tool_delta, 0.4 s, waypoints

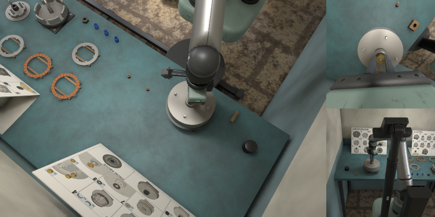R 95 729 299, 0 100 0, 3 0 100, 23. Camera 863, 0 94 33, 100 0 0

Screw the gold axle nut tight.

R499499500500500606477
